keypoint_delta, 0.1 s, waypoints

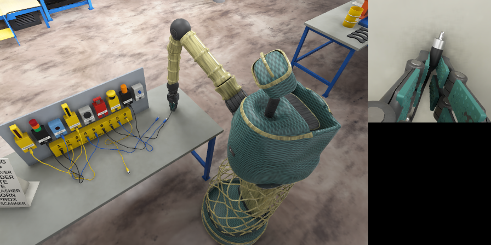R -71 1401 1339, 0 100 0, 92 0 -40, 13. Base. Camera 1433, 1 76 65, 100 -1 0

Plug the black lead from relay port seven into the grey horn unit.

R501426500511500496488500506 B500500500
